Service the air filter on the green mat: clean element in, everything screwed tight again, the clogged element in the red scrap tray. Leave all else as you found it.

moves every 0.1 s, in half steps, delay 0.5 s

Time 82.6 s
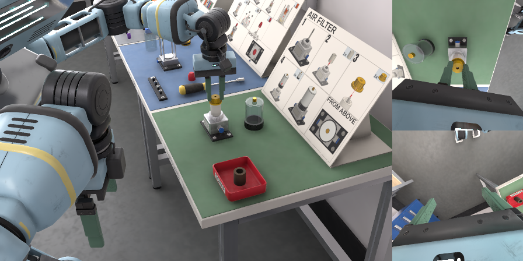C535 R459633381500600500502500600110e435595310 L508669526500600499400500502023e439617562

L503502503502588499500
L503502503502564499515
L503502503502532499500
L503502501502500499500
L502500499500452500500
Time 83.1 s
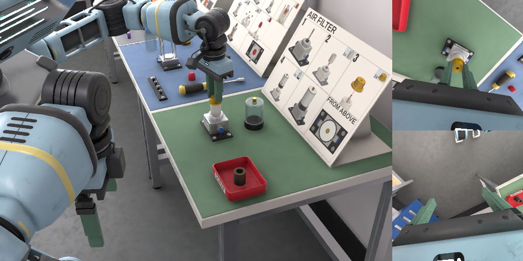C535 R459632381501600500502500600110e435595311 L508669527500600499444501583023e439617562

L500498500500410500500
L500500500500390500500e500494500
L500500500500386500500
L500500500500386500500
L500500500499388498500
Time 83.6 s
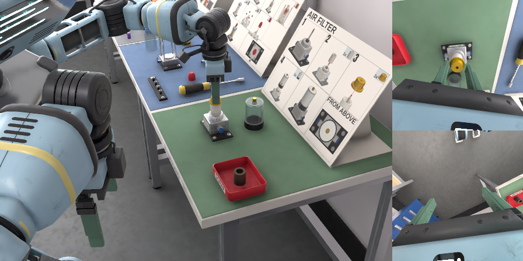C535 R459633382500600500502500600110e435595311 L509670527500600500498500600038e439617562

L500500500499388498500e499494503
L500500500500386500500
L500498500500386500500
L500500500500388500500
L500502500499388498500e499496503
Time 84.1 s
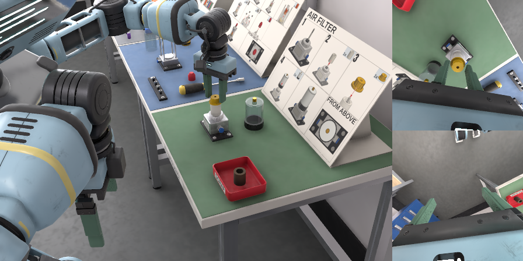C535 R459632381500600500502500600110e435595311 L509669527500600500416500555038e440617562

L500500500499388498500
L500498500500388500500
L500500500500386500500
Re501500502 L500502500500386500500e500494500
L498500501500388500500
